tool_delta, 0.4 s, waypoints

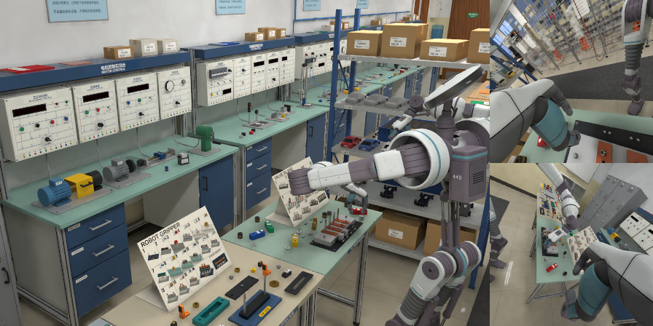R 881 785 2517, 0 100 0, -93 0 -36, 22, tips 24 29 133, 25 88 135, 9 54 92. L 606 1080 2247, 2 100 0, -100 2 -7, 23, tips 21 -28 153, 22 -88 155, 9 -54 93. Base. Camera 1169, 0 34 94, 100 0 0

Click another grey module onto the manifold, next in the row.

R500500500500500500501t500500500i500500500m500499500 L438454530499500534501t500501500i500500500m500500500 B500500500
